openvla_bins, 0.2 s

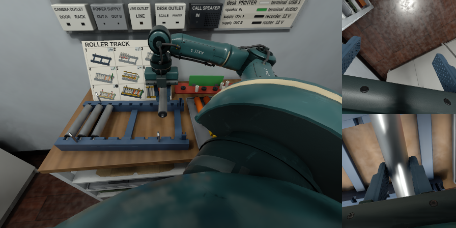R -32 -64 509, 0 70 71, 100 -2 2, 31. L -528 194 86, 0 70 71, -65 54 -53, 110. Base. Head -50 45. Camera 454, 0 -70 -71

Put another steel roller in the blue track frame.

84 133 124 128 128 128 45 128 128 128 128 128 128 255 128 128 128 128 128
